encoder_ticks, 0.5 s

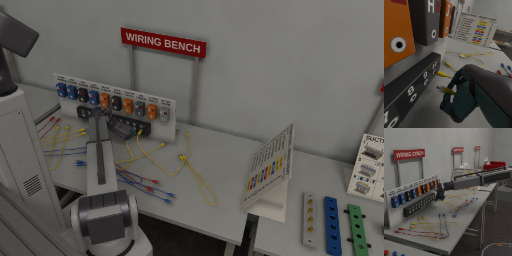R joints -54 82 223 -45 -86 139, 597 491 56, 43 15 -89, 32 -95 0, 0, tips 18 35 104, 19 59 104, 7 32 70, -8 28 64, -17 31 57. Torso joints 680. Base. Camera -271 -493 1047, 68 45 -58, 59 -81 6
1438,2977,223,1540,1066,3630,0,18,35,104,19,59,104,7,32,70,-8,28,64,-17,31,57,680,0,0,2048

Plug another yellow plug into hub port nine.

1443,2978,230,1541,1065,3622,0,18,39,101,20,54,101,7,32,70,-9,29,64,-16,31,58,680,0,0,2048
